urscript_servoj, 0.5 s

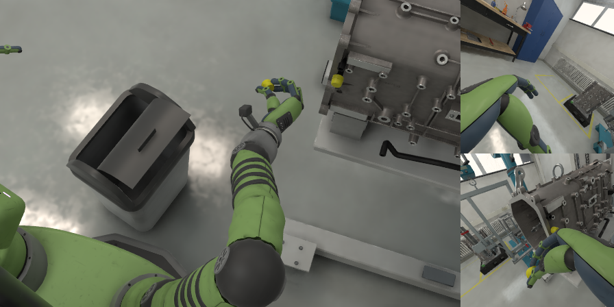R joints 13 0 10 142 23 -31 28, 580 -274 915, 67 46 -59, 60 -80 5, 18, tips 15 22 147, 24 55 144, 5 55 144. L joints 16 15 -14 142 -11 -52 61, 571 405 805, 79 -39 -47, -43 -90 2, 118, tips 15 27 141, 23 -110 144, 6 -110 144. Torso joints 280. Camera -130 -413 2358, 35 11 -93, 31 -95 0
servoj([0.2343, -0.0080, 0.1742, 2.4752, 0.4033, -0.5436, 0.4800]) # right
rq_move(216) # right
set_thumb([0.015, 0.022, 0.147]) # right
set_index([0.024, 0.055, 0.144]) # right
set_middle([0.005, 0.055, 0.144]) # right
servoj([0.2790, 0.2695, -0.2471, 2.4853, -0.1962, -0.9031, 1.0627]) # left
rq_move(0) # left
set_thumb([0.015, 0.027, 0.141]) # left
set_index([0.023, -0.110, 0.144]) # left
set_middle([0.006, -0.110, 0.144]) # left
set_torso([0.280])

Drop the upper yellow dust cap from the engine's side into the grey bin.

servoj([0.1268, 0.2726, 0.2957, 2.4933, 0.5666, -0.7492, 0.3342]) # right
rq_move(248) # right
set_thumb([0.018, 0.046, 0.146]) # right
set_index([0.020, 0.037, 0.136]) # right
set_middle([0.005, 0.045, 0.139]) # right
servoj([0.2797, 0.2702, -0.2472, 2.4858, -0.1973, -0.9047, 1.0633]) # left
